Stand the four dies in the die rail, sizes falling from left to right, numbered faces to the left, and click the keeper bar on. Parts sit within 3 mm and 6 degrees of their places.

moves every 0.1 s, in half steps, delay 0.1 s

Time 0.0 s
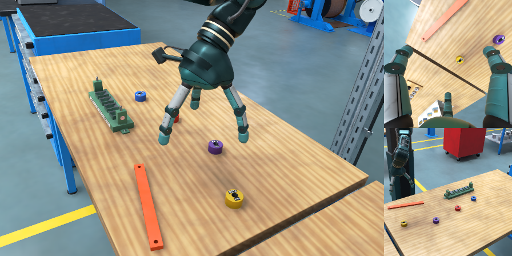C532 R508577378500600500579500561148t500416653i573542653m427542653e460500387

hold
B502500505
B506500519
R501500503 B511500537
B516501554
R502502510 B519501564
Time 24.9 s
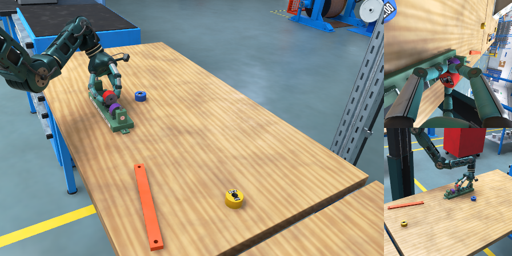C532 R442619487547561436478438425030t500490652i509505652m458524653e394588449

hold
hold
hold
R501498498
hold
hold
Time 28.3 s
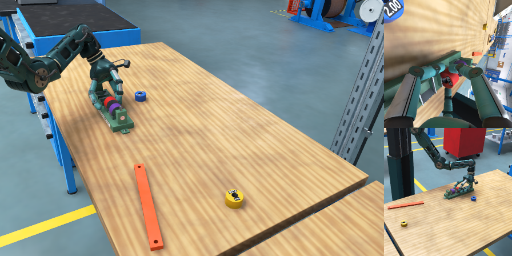C532 R443624487548560436478437425043t500484652i509505652m446531654e393589448

R503476500i496498501
R506454502503500503500i498499501
R516436508515500510500i501501500
R524436515532502521500i503501499m500500499
R532452521550502531500
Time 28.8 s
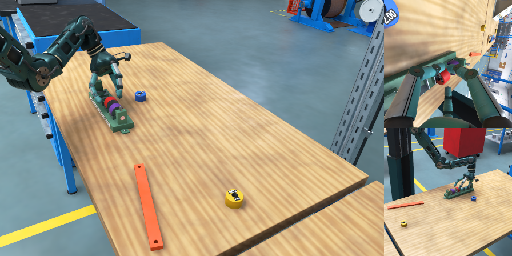C532 R445615489545566441481442421041t500484652i506504653m446531654e397587450

R535476524563502537500i502501500
R535494524569504539500
R530504523570506538500
R526514519571510536500
R523522516573512534500
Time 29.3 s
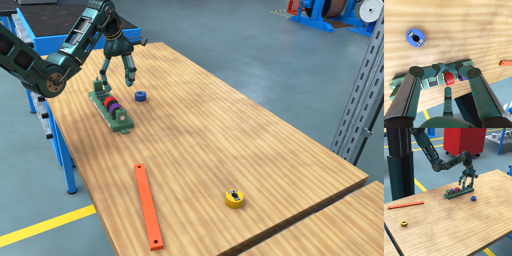C532 R452612496517598488490489401042t500484652i508505652m446531653e409590438

R521526512574516533500
R519526508573518532500
R515526504569520529500
R509524502562520526500
R504518501550518521500
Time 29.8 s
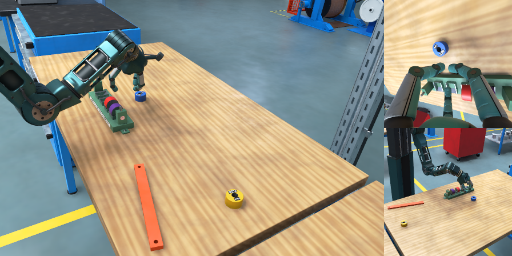C532 R456617500494588547471544415042t500484652i508505652m446531653e405599419

R503510500538514516500
R502506501521508509500
R500504500
hold
R500500500500500500500
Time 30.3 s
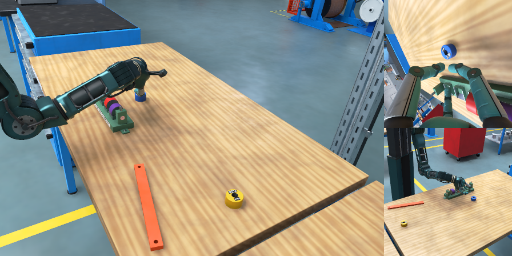C532 R457619501490574566459558429042t500484652i508505652m446531653e402601414

R500500500
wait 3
R519518521
R539536540
R548542548
R544540544
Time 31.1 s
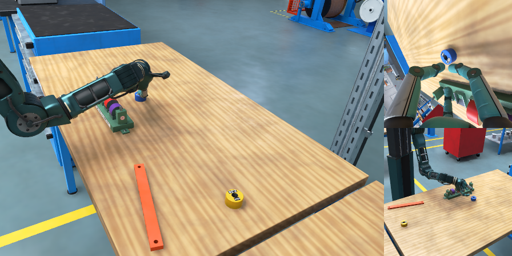C532 R462624506490574566459558429042t500484652i508505652m446531653e408598419

R527534536
R510530526500500497500
R497522519
R491516514
R494508508
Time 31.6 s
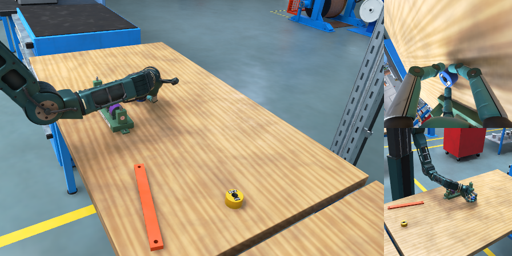C532 R466631514490574566460558429042t500484652i508505652m446531653e412595424

hold
hold
hold
Rt500506500m515491500
hold
Rm515491499
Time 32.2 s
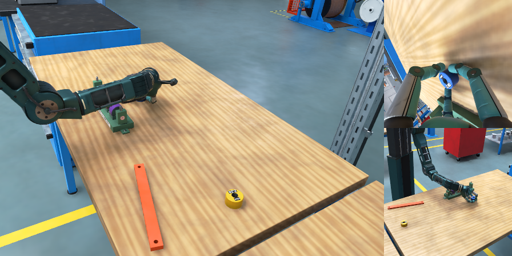C532 R465632514491574566460558429034t500487652i508505652m453527653e411595424

Rm514492499
Rm515491498
Rt500502500
hold
Rt500503499
Rt500504498
Ri499500499
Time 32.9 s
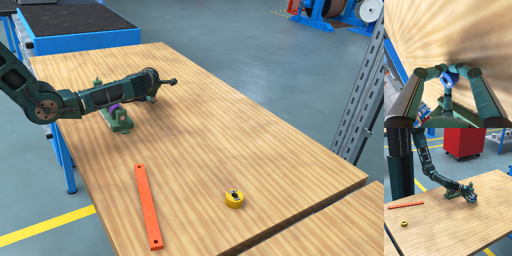C532 R465632514491574566460558429030t500490653i509505653m458524653e411595424

hold
hold
R501478498
R500456500497498500500
R494438501487494494500t500500499i499499500
R486436498472490487500i498499500
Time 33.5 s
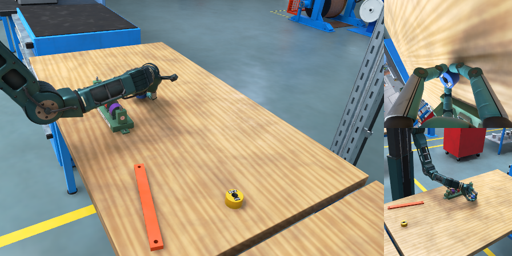C532 R465625514491577563462556426031t500489653i510506653m458524653e412595424

R477446496454488480500i496498500
R471464494441486474500i494497499
R465478492435488472500t500504499i493496497
R462484489432490472500t500506499i492495495
R456484487432490472500
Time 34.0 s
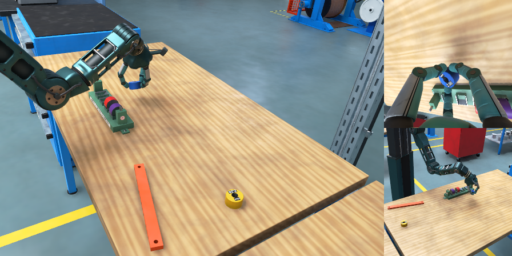C532 R458618511506598518480519404031t500488653i510506654m458524653e411590437

R452482483432490472500
R447482479432492469500
R445484475432492469500
R442488473432492469500
R442492470433494471500
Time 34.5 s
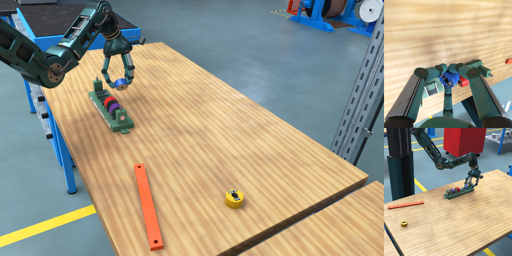C532 R446614504532587463484467407030t500489654i509505653m458524653e401583452

R443500471441494471500
R449512473448494475500
R467530480466496485500
R486540491484498494500
R498532499496500499500
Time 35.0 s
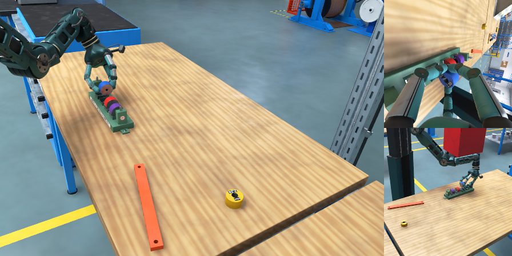C532 R436617497547561437479438424029t500490653i508505653m458524653e392582457

hold
R500500500
hold
hold
hold
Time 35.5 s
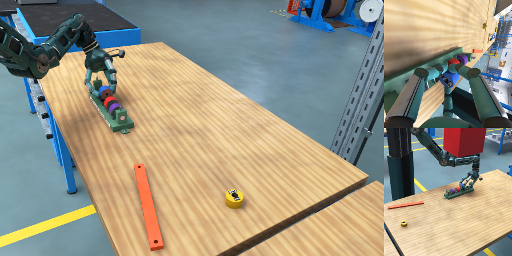C532 R436619497547561436478438424029t500490653i508505653m458524653e392582457

hold
R499500502500498500500
R498502506498496499500
R495504509
R496506507
R497510503
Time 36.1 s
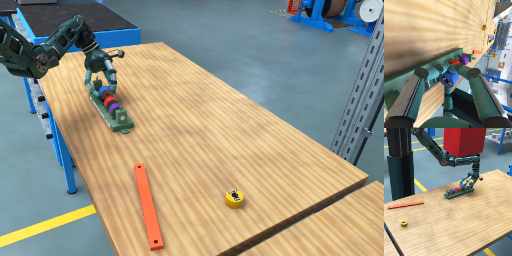C532 R436620499549560437479438424029t500490653i508505653m458524653e391581458

R500512500499498502500
R500512500
R500510500
R499510502
R499508502
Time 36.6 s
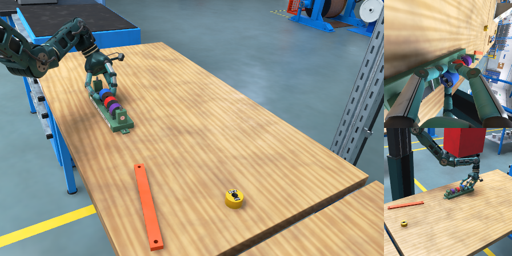C532 R436623499549560437480437425029t500490653i508505653m458524653e391582457

R499504502
hold
hold
Rt500494500i501500500m503498500
Rt500492498m485509499
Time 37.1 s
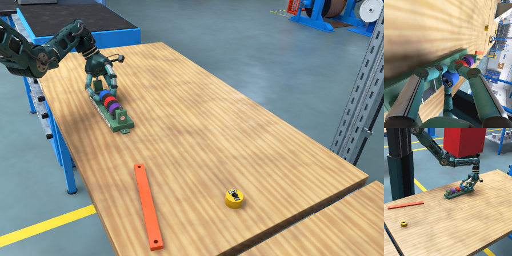C532 R436624499549560437480437425031t500488653i509505653m457525654e391582457

Rt500492498i501501499m485509499
Rt500493500m485509499
R501502498t500498501i500500499m495503500
Rt500501501i499500500m501499500
Rm504498501
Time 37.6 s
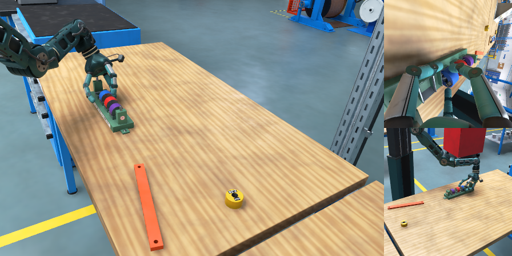C532 R436624499549560437480437425048t500480653i509505652m442533653e391581457

R498500499t500502501i499499501
Rm502499500
Ri498499501
Ri498499500
Ri498499499
R500496500i498499497
R502476501
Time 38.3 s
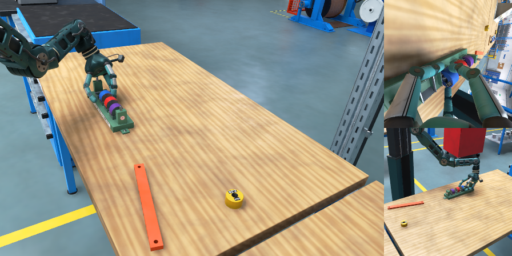C532 R436624499549560437480437425044t500482654i509505653m446531653e391582457

R509454502503502500500
R532440493509506502500i501500499
R561442480516512508500t500501499i502501501
R594462461527520515500
R620484446536526517500t500501499
